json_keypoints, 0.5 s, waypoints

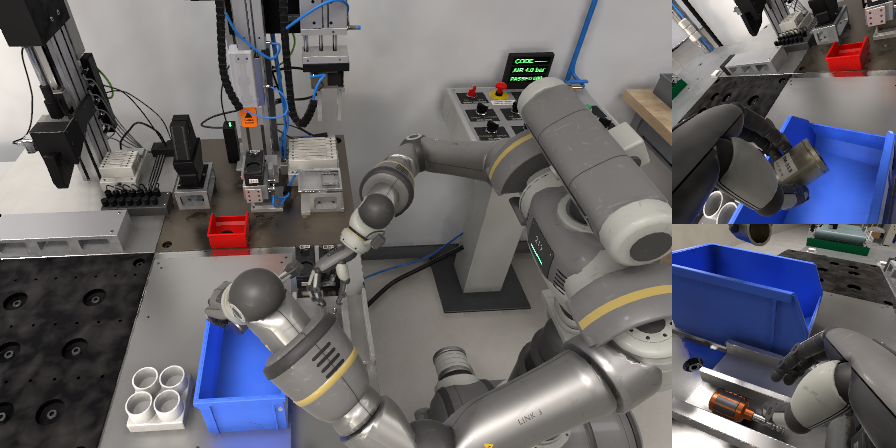R 532 -72 63, 1 56 -83, 100 -1 0, 23, tips 13 24 104, 20 55 105, 5 63 106, -8 34 55, -18 33 49. L 686 33 169, -13 -16 -98, -78 62 0, 28, tips 12 -18 104, 18 -59 105, 4 -59 105, -11 -59 102, -23 -54 92. Camera 562 535 836, -5 -73 -68, -100 6 0
{"right": {"points": [531.6, -138.7, 162.5, 510.9, -71.7, 62.9, 553.7, -72.0, 62.9], "thumb": [12.7, 23.6, 104.5], "index": [19.6, 55.2, 105.4], "middle": [4.9, 62.6, 106.2], "ring": [-8.5, 34.0, 54.9], "little": [-18.2, 32.8, 49.4]}, "left": {"points": [700.7, 52.8, 286.4, 666.6, 48.3, 168.9, 704.4, 18.4, 169.0], "thumb": [12.5, -17.9, 104.4], "index": [17.9, -58.6, 105.3], "middle": [3.7, -58.7, 105.2], "ring": [-10.6, -58.7, 102.0], "little": [-22.9, -54.2, 91.6]}}

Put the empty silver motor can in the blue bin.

{"right": {"points": [549.3, -166.2, 241.3, 535.3, -112.1, 133.3, 574.6, -116.7, 133.1], "thumb": [12.5, 23.5, 104.5], "index": [19.7, 55.8, 105.4], "middle": [4.9, 55.6, 105.2], "ring": [-8.5, 34.0, 55.2], "little": [-18.0, 32.9, 49.3]}, "left": {"points": [699.1, 52.6, 204.2, 671.0, 43.2, 86.8, 697.2, 22.9, 86.8], "thumb": [14.3, -44.8, 95.4], "index": [16.9, -44.1, 101.2], "middle": [3.4, -51.2, 103.2], "ring": [-10.5, -55.5, 101.5], "little": [-23.0, -54.5, 91.6]}}
